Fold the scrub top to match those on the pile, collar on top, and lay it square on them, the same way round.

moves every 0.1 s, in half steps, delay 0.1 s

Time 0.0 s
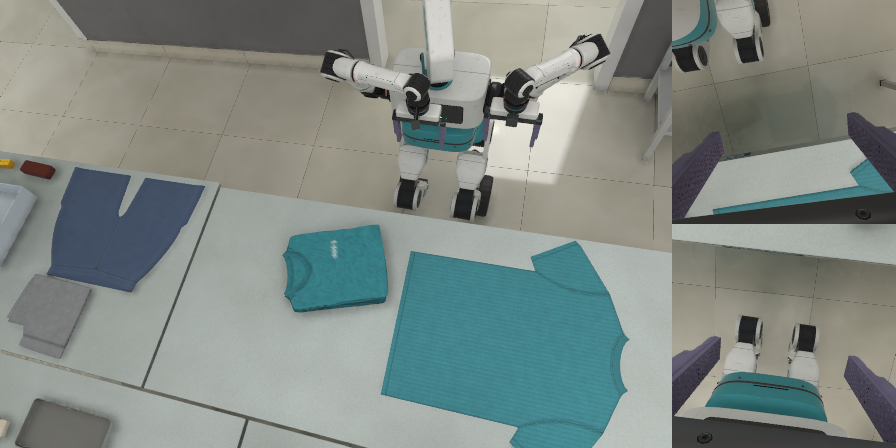C562 R507865500500600500404500529128e447812542 L574862490500600500596500471128e633818531

hold
B500500502
B500500507
B500500513
B500500520
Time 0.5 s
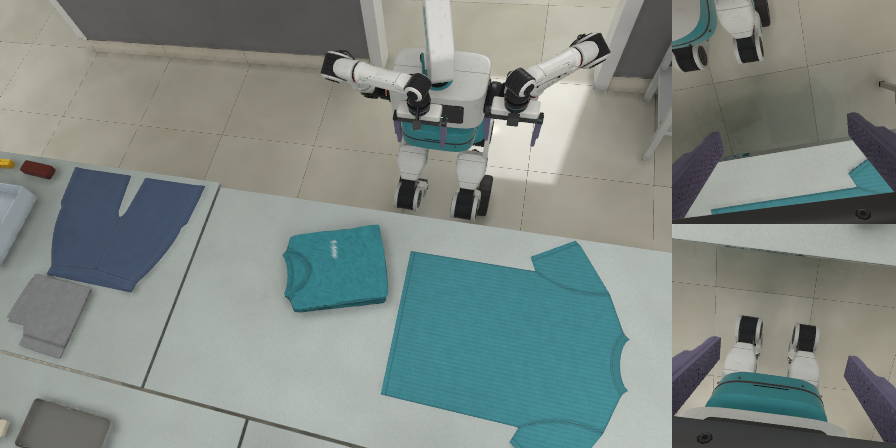C562 R508865500500600500404500527128e447812542 L575862491500600500596500472128e633818532

B500500527
B500500534
B500500539
R502500499 L503500501 B500500545
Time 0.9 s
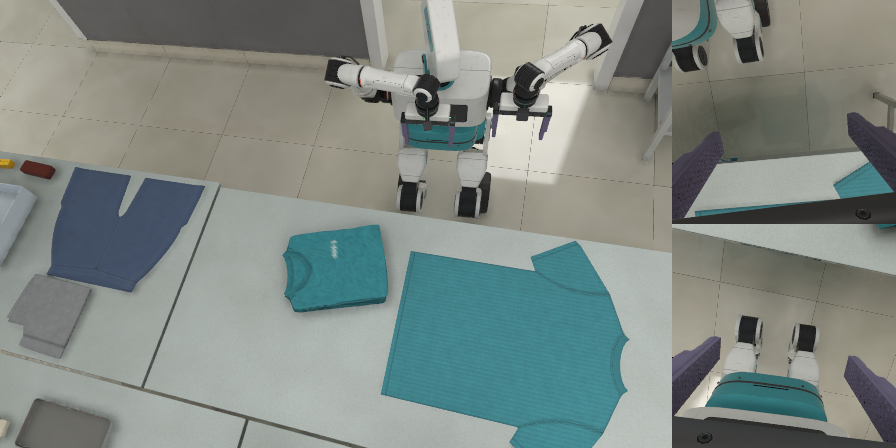C562 R515865498500600500402500519128e450812535 L583862495500600500598500481128e636818540

B500500551
B500500556
B500500560
B500500565
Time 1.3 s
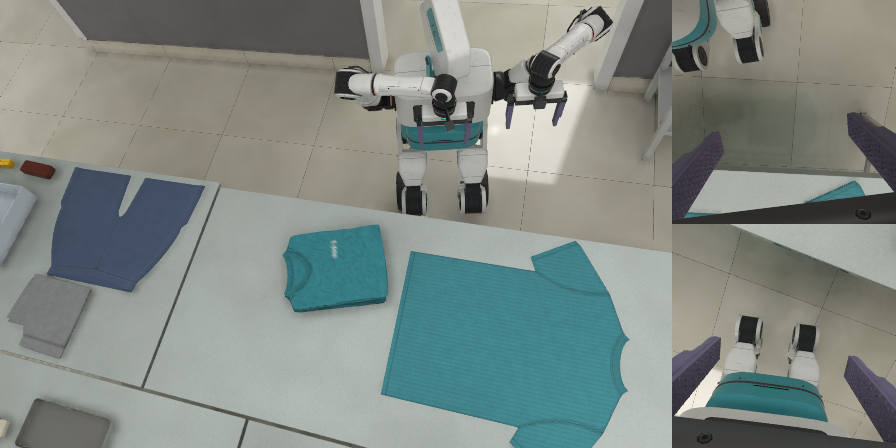C562 R527865496500600500400500502128e457812523 L595862505500600500600500497128e640818557

B500500569
B500500573
B500500576
B500500578
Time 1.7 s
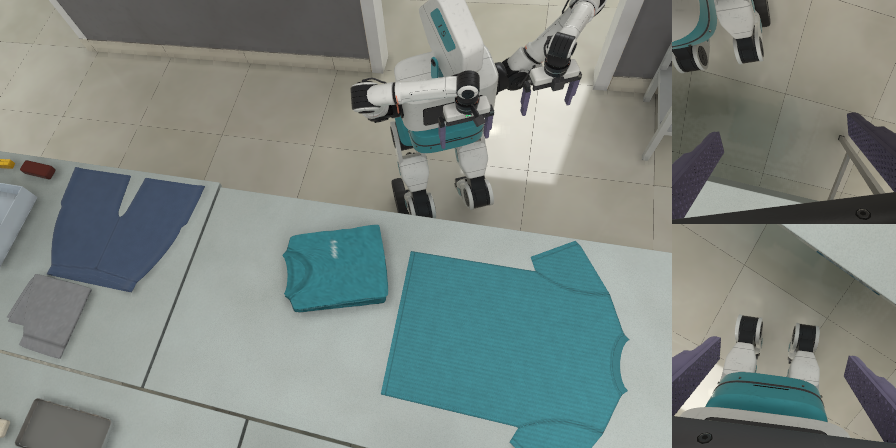C562 R544865497500600500402500481128e469812508 L608862520500600500598500519128e641818580

B500500580
B500500581
B500500582
B500500583
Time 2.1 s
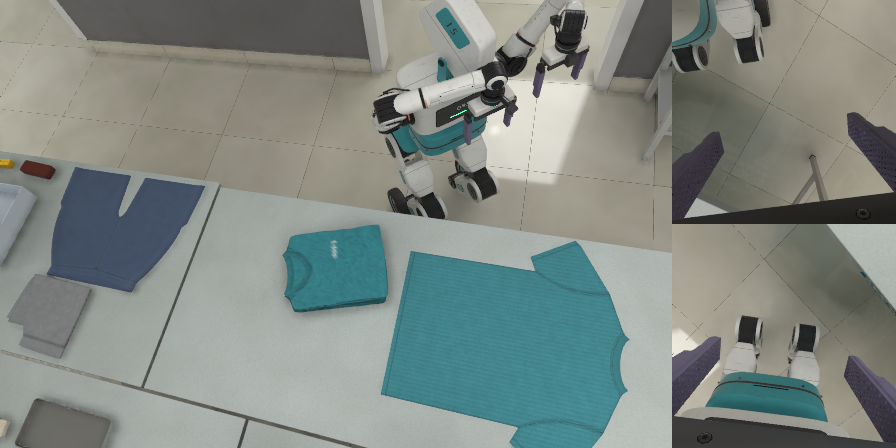C562 R562865503500600500410500457128e486812495 L618862541500600500590500543128e636818607

B500500583
B500500581
B500500580
B500500578
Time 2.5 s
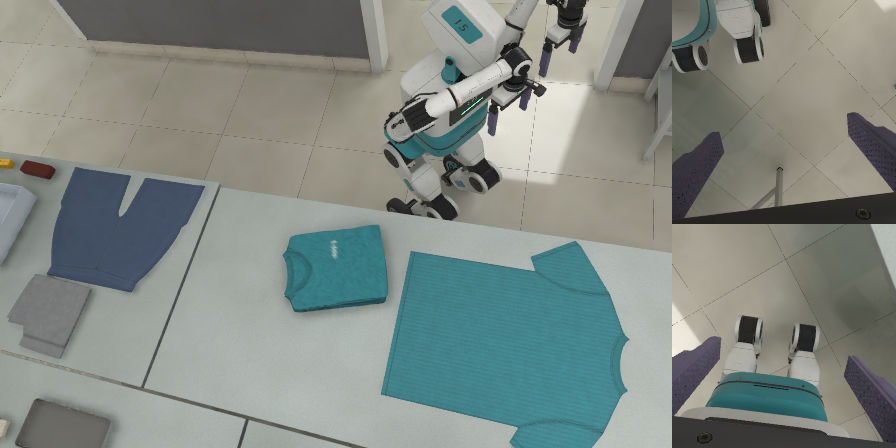C562 R578865513500600500424500435128e508812486 L623862564500600500576500564128e623818633

B500500576
B500500573
B500500570
B500500566
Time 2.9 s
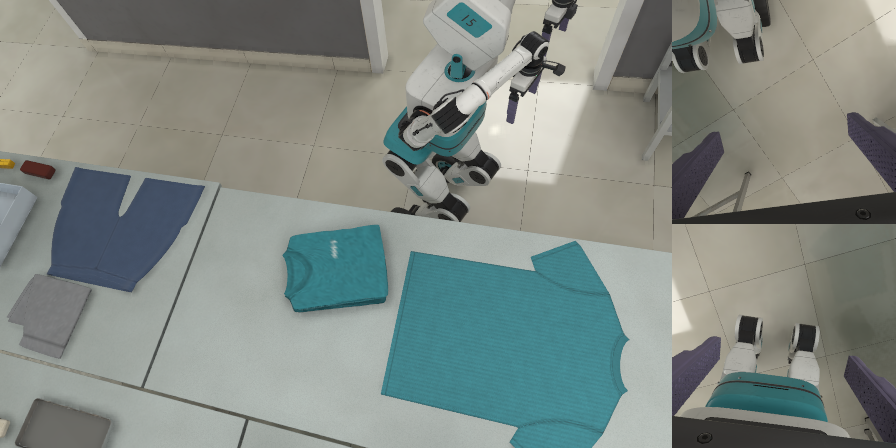C562 R591865526500600500441500420128e528812483 L623862586500600500559500580128e606818653

B500500561
B500500556
B500500551
B500500546
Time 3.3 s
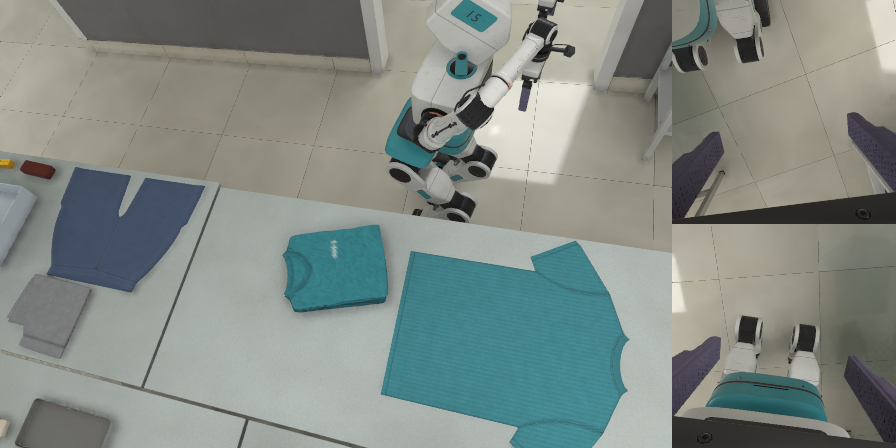C562 R598865538500600500457500410128e546812485 L619862603500600500544500590128e590818666

B500500540
B500500534
B500500528
L499500498 B500500522
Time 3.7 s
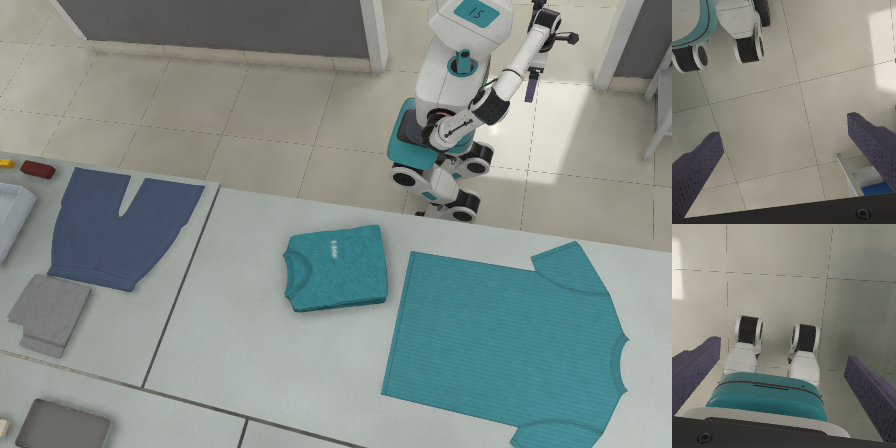C562 R602865546500600500467500405128e557812487 L614862613500600500533500595128e577818673

B500500515
R499500498 L501500497 B500500508
B503500502
B511500500
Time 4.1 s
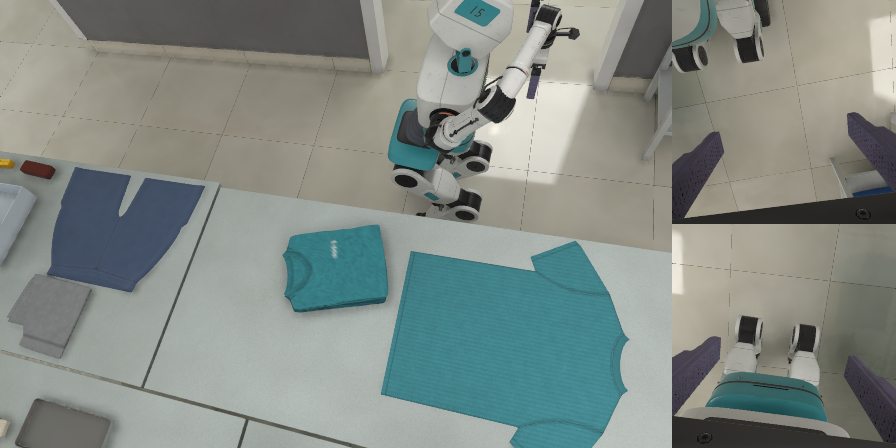C562 R603865549500600500471500404128e561812488 L613862616500600500529500596128e573818675

B524500500
B538500500
B548500500
B555500500
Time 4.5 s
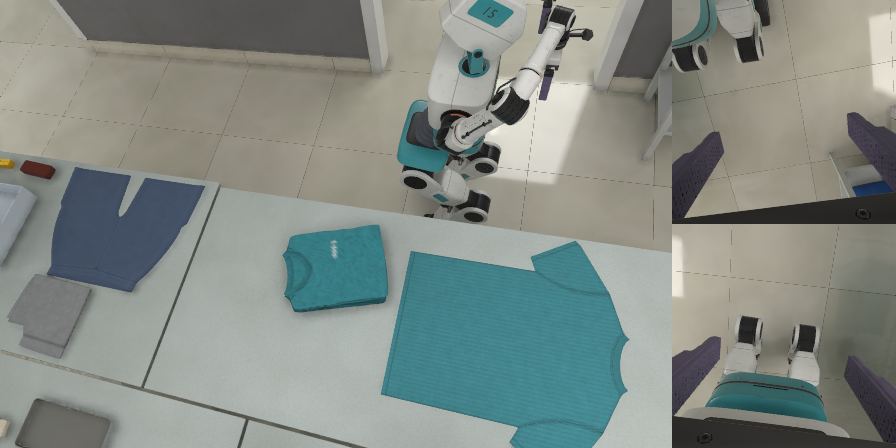C562 R615865545500600500471500404128e570812486 L625862613500600500529500596128e582818672

B560500500
B561500500
B558500500
B552500500
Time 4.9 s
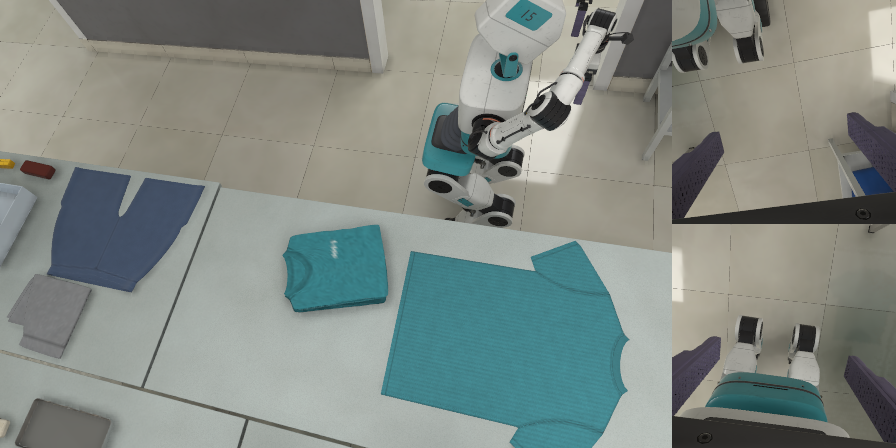C562 R640865537500600500471500404128e595812478 L650862605500600500529500596128e606818664

B544500500
B534500500
B521500500
B508500500
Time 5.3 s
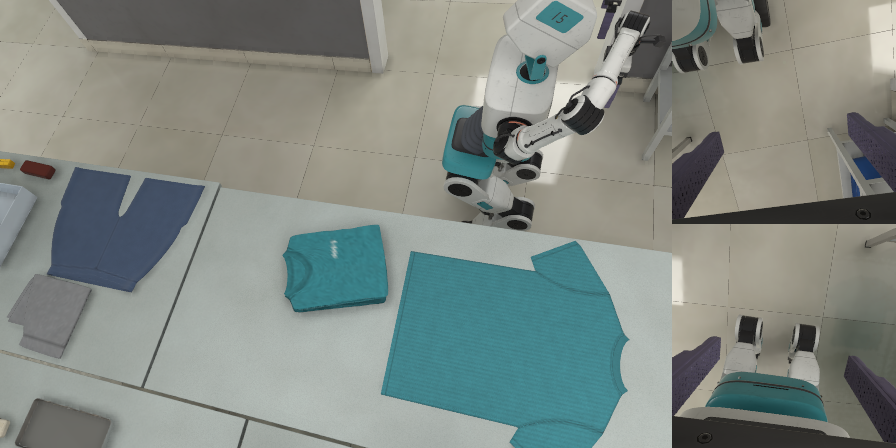C562 R658865532500600500471500404128e614812472 L668862599500600500529500596128e626818658

B501500496
B499500490
B499500483
B500500477
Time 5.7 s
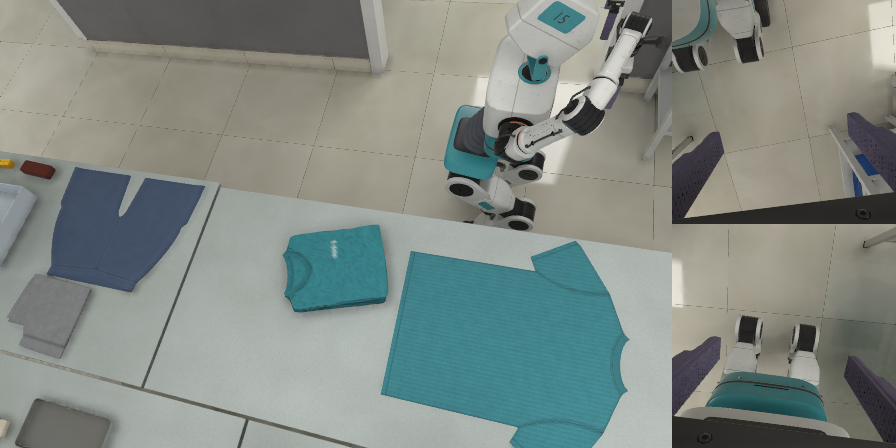C562 R658865531500600500469500405128e615812471 L669862598500600500531500595128e629818657

B501500470
B501500463
R499500498 B501500457
B500500451
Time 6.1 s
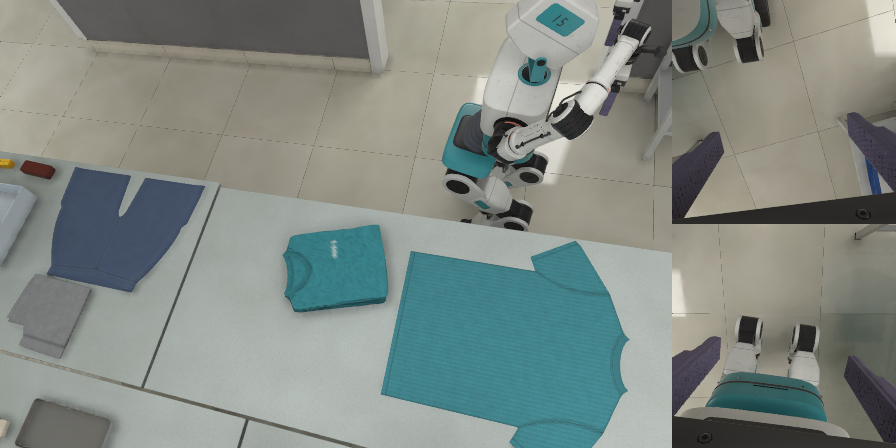C562 R655865523500600500460500408128e607812469 L673862589500600500540500592128e638818653

B500500446
L499500498 B500500441
B500500436
B500500432
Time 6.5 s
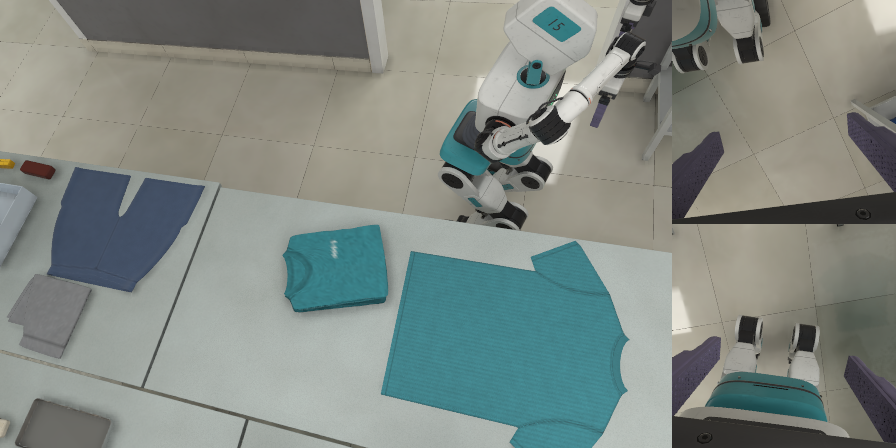C562 R648865512500600500445500417128e593812466 L678862573500600500556500583128e654818643

L500500500 B500500429
B500500425
B500500422
R499500498 B500500421
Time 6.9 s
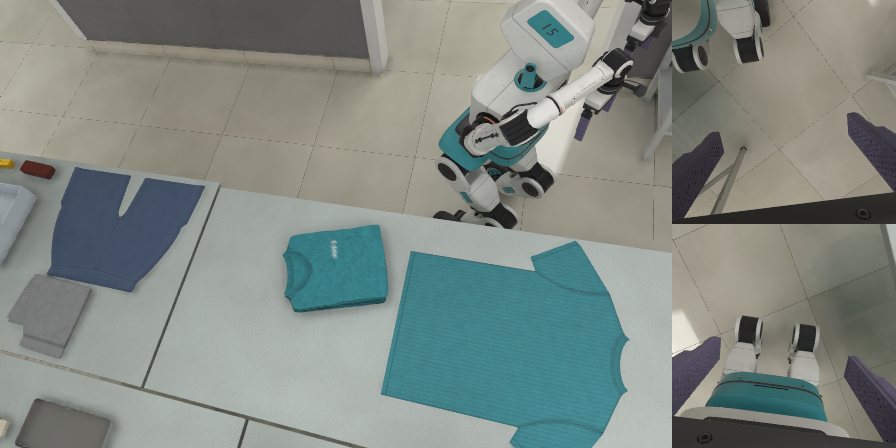C562 R637865499500600500427500431128e573812467 L679862552500600500573500569128e671818626

B500500419
B500500418
B500500418
B500500418
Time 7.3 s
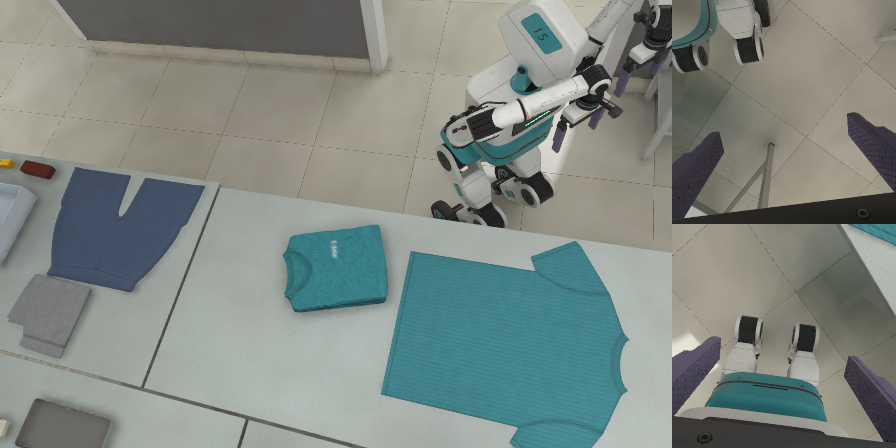C562 R621865488500600500412500452128e551812473 L675862529500600500588500548128e686818602

B500500419
B500500421
B500500423
B500500425
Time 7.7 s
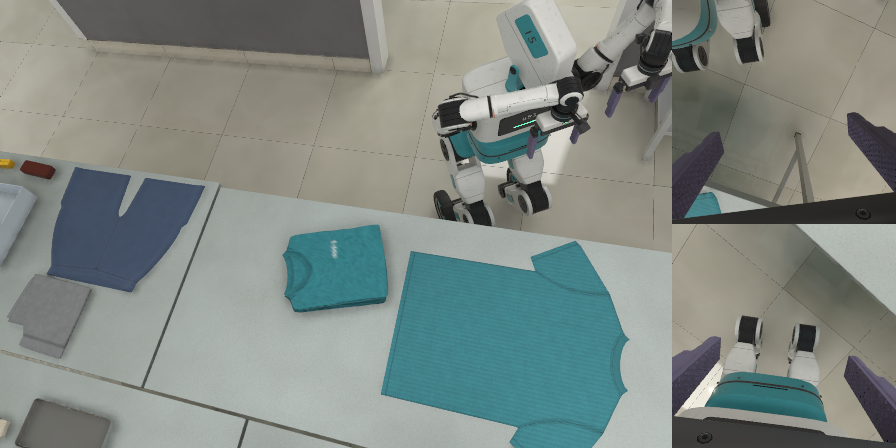C562 R603865481500600500403500475128e532812484 L666862508500600500597500525128e695818576

B500500428
B500500432
B500500436
B500500440
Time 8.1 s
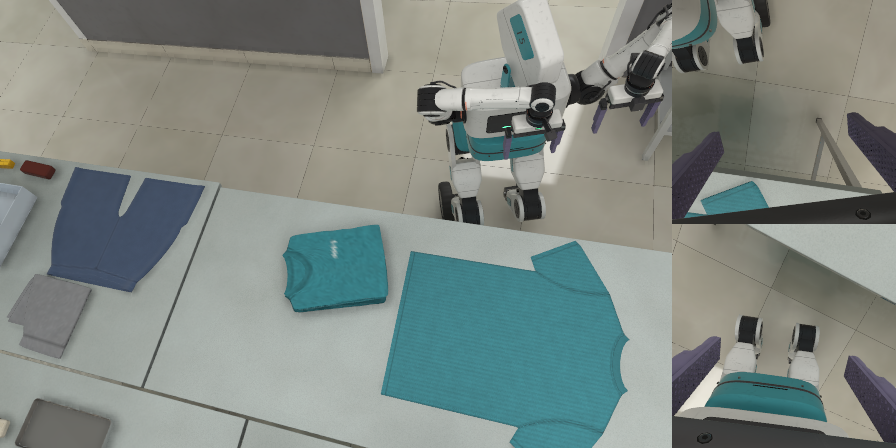C562 R586865479501600500400501497128e517812498 L654862491500600500600500503128e696818551

B500500445
B500500451
B500500457
R503500501 B500500463
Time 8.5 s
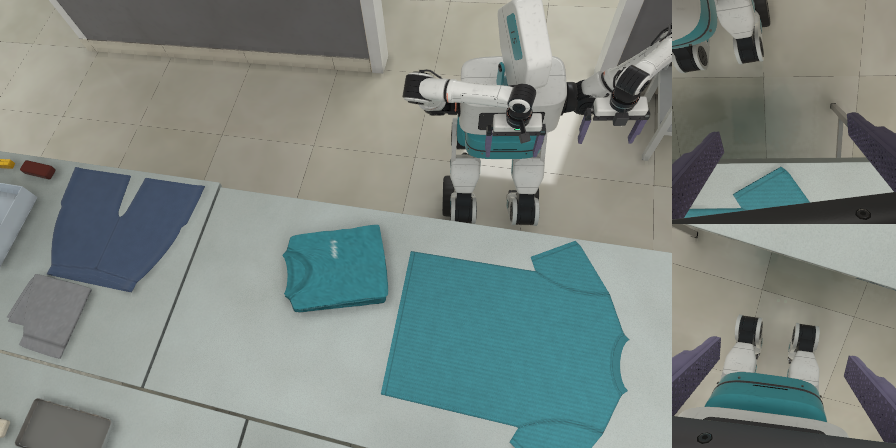C562 R574865480500600500401500513128e508812511 L642862481500600500599500487128e694818532

B500500470
B500500477
B500500483
L503500501 B500500489
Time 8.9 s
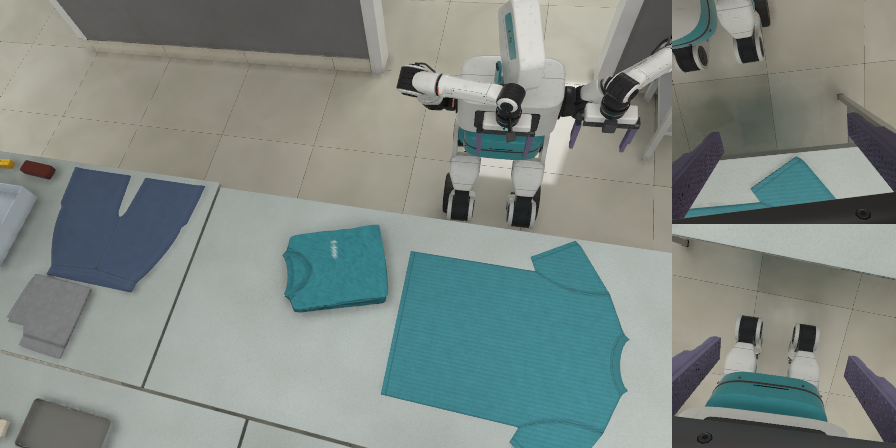C562 R568865482500600500402500522128e505812519 L635862477500600500598500478128e691818522

hold
hold
hold
hold
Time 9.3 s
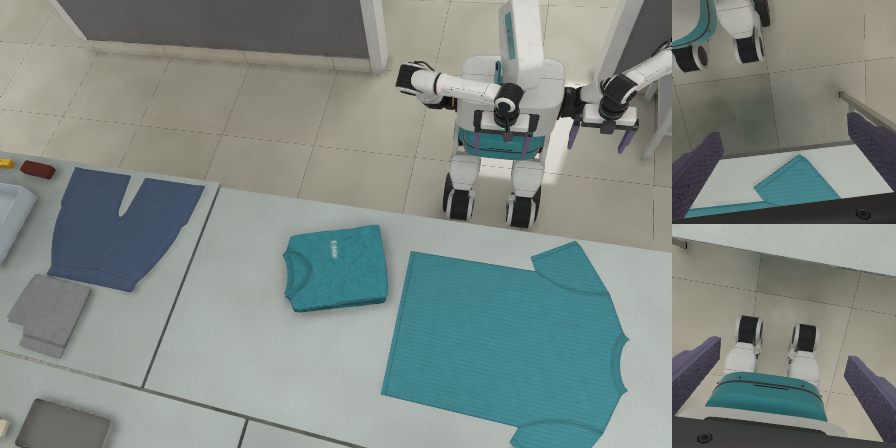C562 R567865482500600500403500523128e504812521 L635862476500600500597500477128e691818520

R500498500 L500498500
R500490500e500490500 L500490500e500490500
R500476500e500476500 L500476500e500474500
R500462500e500462500 L500462500e500462500
R500452500e502458499 L500452500e498456501
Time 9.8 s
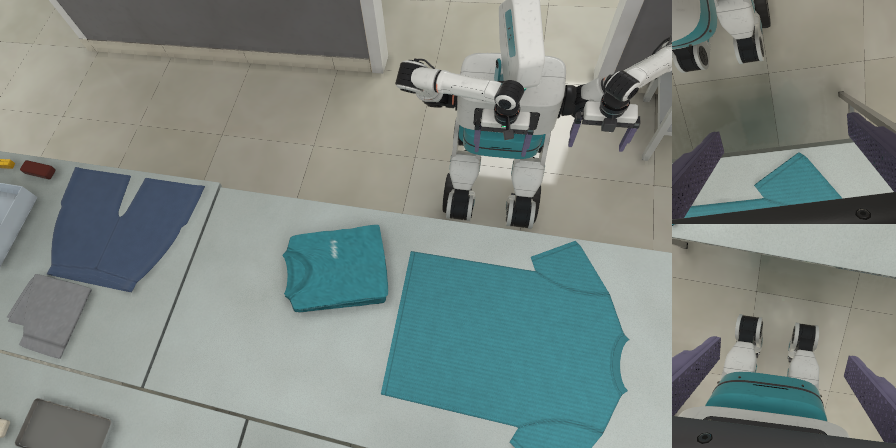C562 R567861482500600500403500523128e504810521 L635858476500600500597500477128e691815520

R500450500e503458501 L500450500e496456499
R500456500e500460500 L500456500e497460499
R500460500e500460500 L500460500e500460500
R500460500e500460500 L500460500e500460500
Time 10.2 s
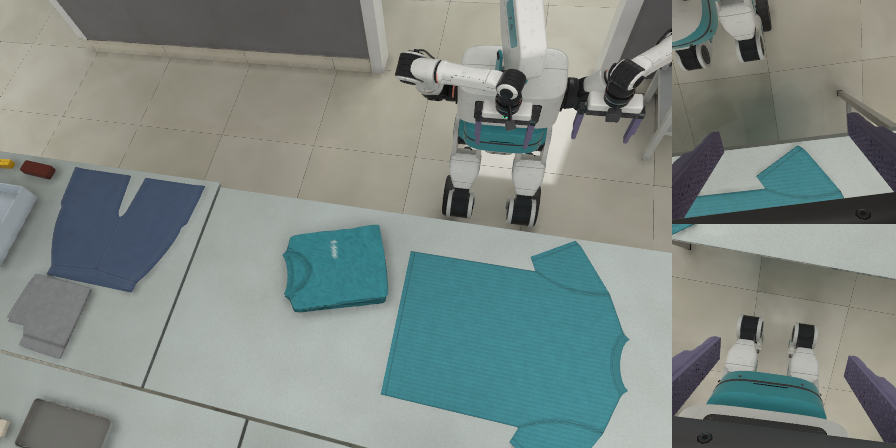C562 R567851482500600500403500523128e504801521 L635847476500600500597500477128e690806520

R500462500e500460500 L500462500e500460500
R500462500e500460500 L500462500e500460500
R500466500e498460501 L500466500e502462499
R500478500e496466499 L500478500e504470499
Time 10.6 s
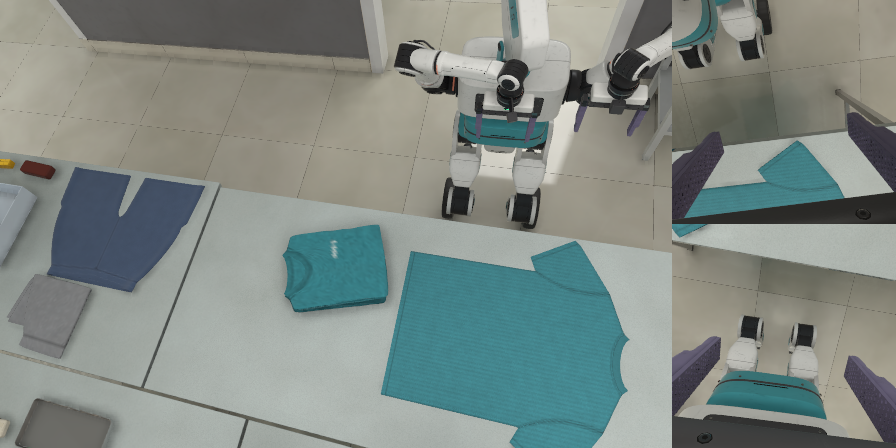C562 R567842482500600500403500523128e504792521 L635838476500600500597500477128e690797520

hold
hold
hold
hold
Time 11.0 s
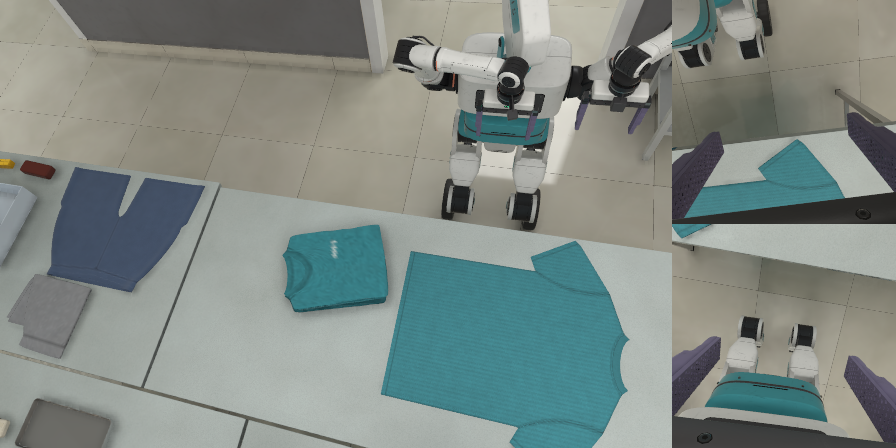C562 R567840482500600500403500523128e504787521 L635837476500600500597500477128e691793520

hold
R482504489496500501500 L496504487496500501500
R463512478492500503500 L493512473491500503500
R450518470490500501500 L490516463488500502500
R443520466488500502500 L488518458486500502500
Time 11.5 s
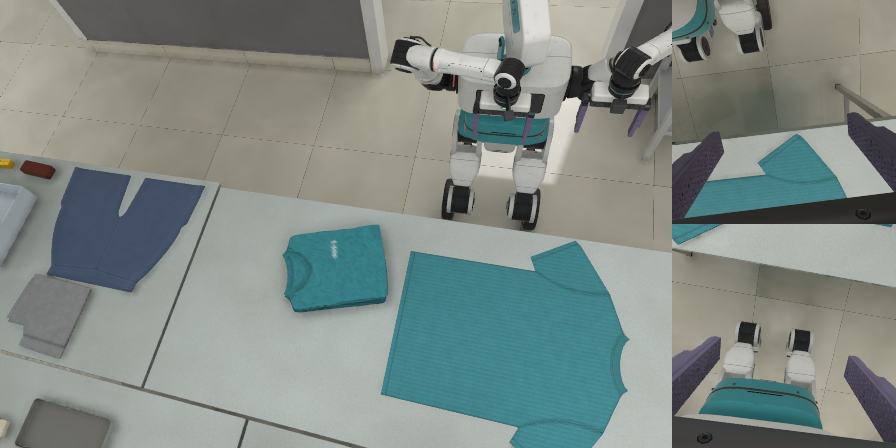C562 R561842479499600496403500523128e499789521 L634839472499600495597500477128e691794519

R435520462487502504500e455510517 L486520452484502503500
R429522458485502505500e456512519 L487520447483502506500e508512480
R424524455483500506500e449518519 L486522444481500506500e514518472
R422526454483500506500e449522517 L484524440478500505500e511516475
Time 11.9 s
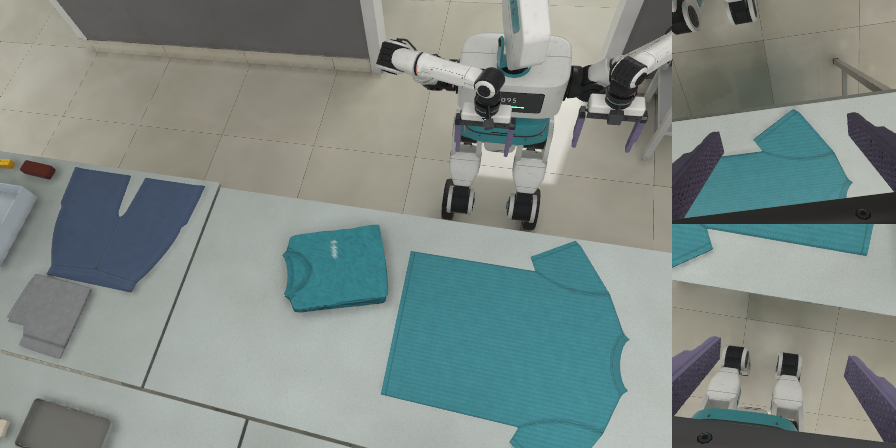C562 R549846471497599487403500524128e491791524 L631842463497599486597500476128e692795516

R419526453482500504500e449524519 L484524440480502504500
R419526453482502504500 L484522440480502504500
R424524455483502506500 L484522444480500504500
R427524457483500506500 L484520446481500506500
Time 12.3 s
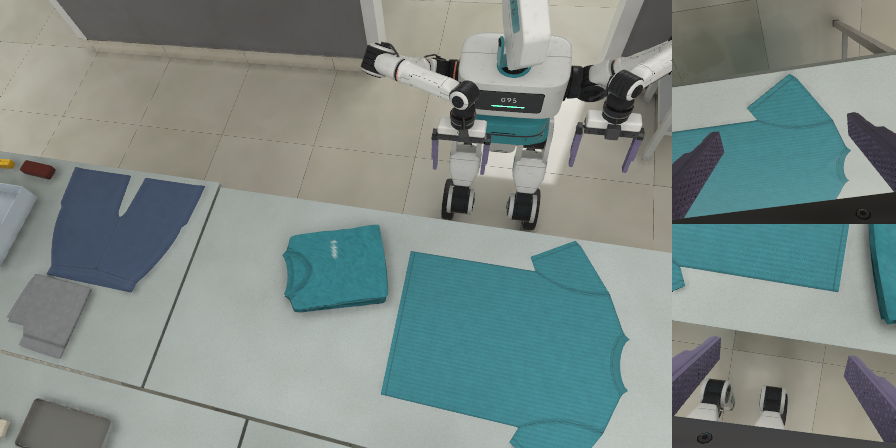C562 R531852461494596474403501524128e479797528 L628848449493595471597500475128e693797511

R434520461485500505500 L488518451483500506500
R440518465487502504500 L489516455485500505500
R448516471489502504500e477516514 L489514461486500502500
R458514476491500503500 L492512469488502502500
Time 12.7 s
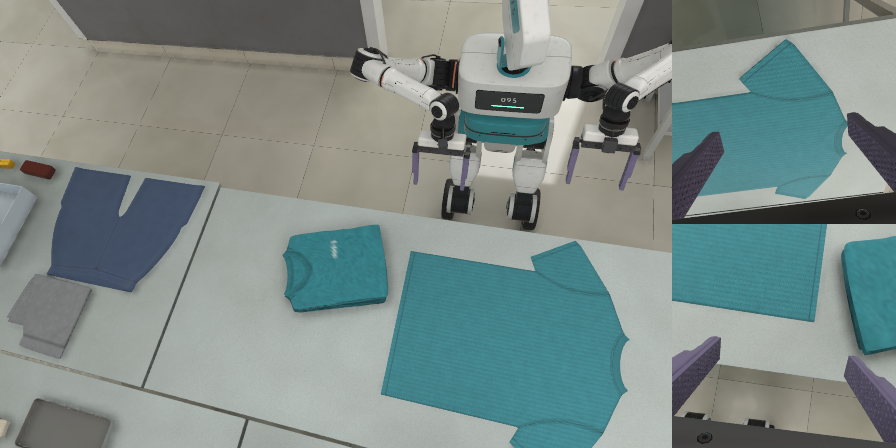C562 R516857452491592463403500525128e471803531 L625852438489591459597500475128e693798509

R477506487 L494506483
hold
hold
hold
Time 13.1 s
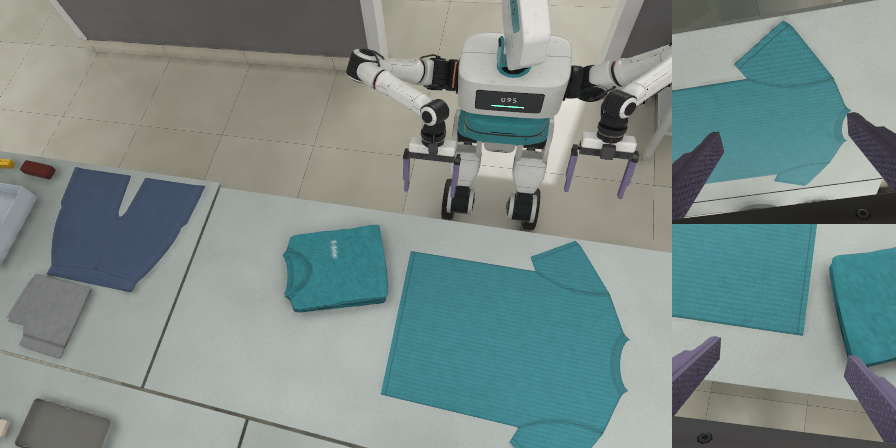C562 R510859449490591459403500525128e468805533 L623854434488588455597500474128e693798507

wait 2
L504500499500498500500
L510500499499496503500
L518498496499494503500
L527498493499492503500e511506513
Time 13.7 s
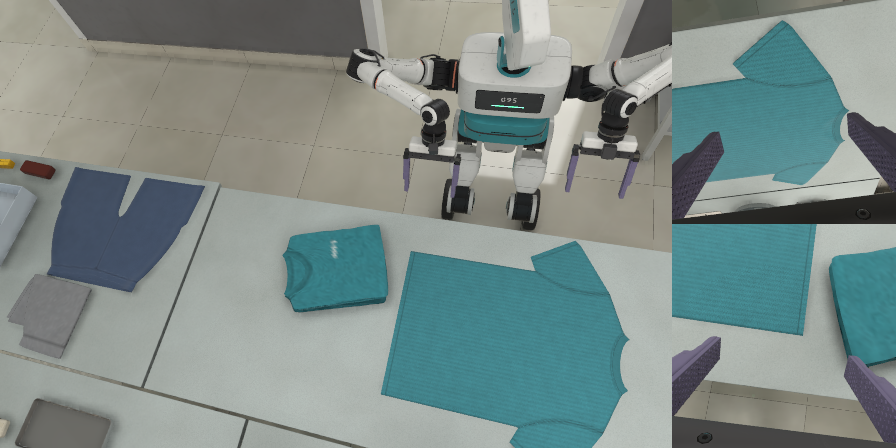C562 R510859449489591459403500525128e468805533 L624854434488588454597500476128e694799508

L537498490499490503500e514510518
L545498489497488505500e520516521
L553500487497486505500e525518523
L557504488498484507500e527522525
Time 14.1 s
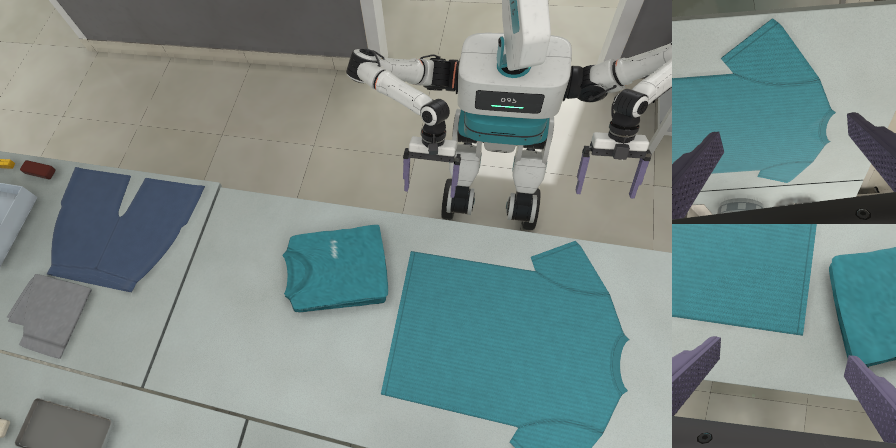C562 R510859449490591459403500525128e468805533 L632853432489587452599503483128e697801511

L562508490499482509500e530528526
L565512491499482509500e532534527
L565518493499480509500e532538525
L563524494499480511500e531542524
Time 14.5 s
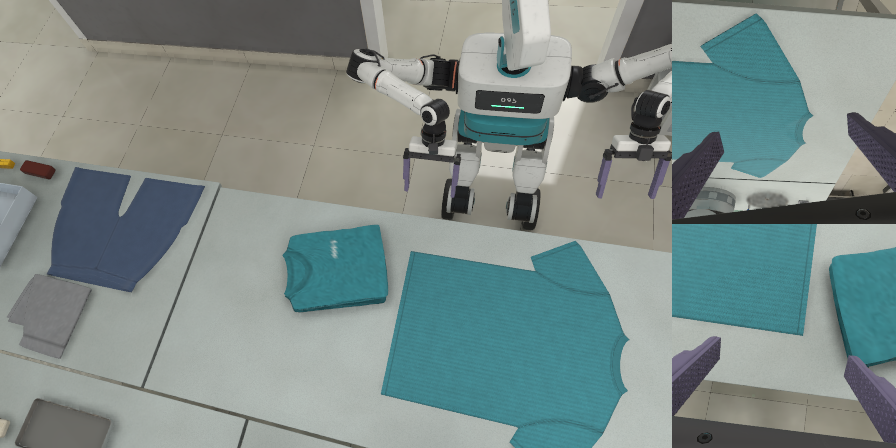C562 R510859449490591459403500525128e468805533 L646855429489586450599510496128e704808517

L559530495500482513500e532548521
L551538496502484514500e530552515
L541546497504486513500
L530554496504488513500
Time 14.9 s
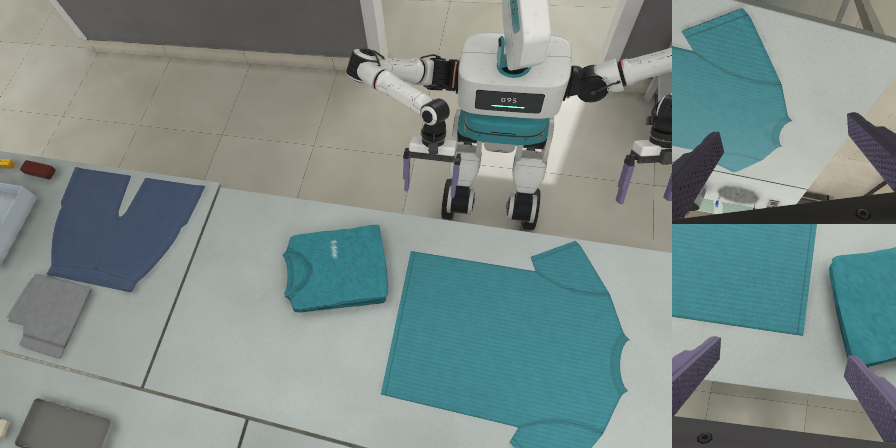C562 R510859449490591459403500525128e468805533 L659862428487585449597520509128e712820521

L518558496506492513500e522562497
L505560496506496513500e518566486
L492562494506498513500e515566480
L475562495508500510500e510562472
